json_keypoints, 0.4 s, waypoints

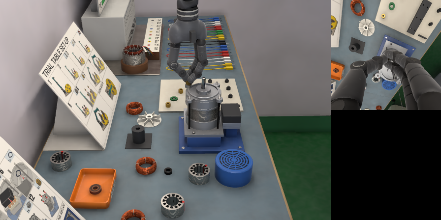R 724 -212 195, 0 1 -100, -77 -64 0, 0, tips 0 -6 175, 15 6 178, -15 6 178. Base. Camera 383 782 727, 33 -78 -53, -93 -37 -3
{"arm": {"points": [724.6, -212.9, 314.9, 732.2, -205.8, 195.0, 716.7, -218.6, 194.9], "thumb": [0.0, -5.8, 175.1], "index": [15.2, 5.7, 177.7], "middle": [-15.2, 5.8, 177.8]}, "base": [0.0, 0.0, 0.000]}

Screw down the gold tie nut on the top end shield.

{"arm": {"points": [724.4, -216.1, 309.2, 733.5, -216.6, 189.1, 713.6, -214.8, 189.2], "thumb": [0.0, 0.1, 172.8], "index": [15.2, 0.6, 175.4], "middle": [-15.2, 0.4, 175.4]}, "base": [0.1, 0.0, 0.000]}
